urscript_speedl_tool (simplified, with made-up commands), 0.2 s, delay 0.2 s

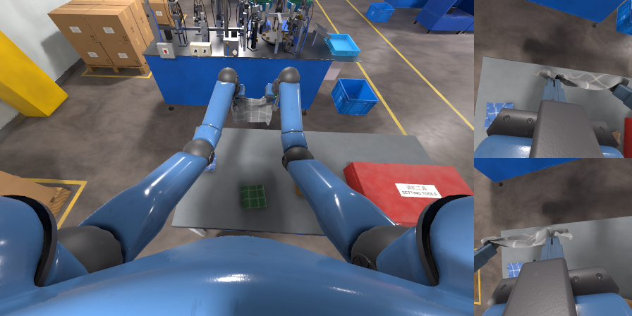R 166 536 693, -14 84 53, 99 14 4, 2. L 4 540 697, 17 84 52, 99 -13 -11, 2. Base. Head 0 58. Camera 1682, 0 85 53, 100 0 0

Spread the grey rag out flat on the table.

right: speedl(in_tool([-0.043, 0.012, 0.074, 0.00, 0.00, 0.00]), a=5)
right: rq_move(255)
left: speedl(in_tool([-0.043, -0.010, 0.069, 0.00, 0.00, 0.00]), a=5)
left: rq_move(251)
set_base([0.000, 0.000, 0.00])
set_head([0.00, 0.00])
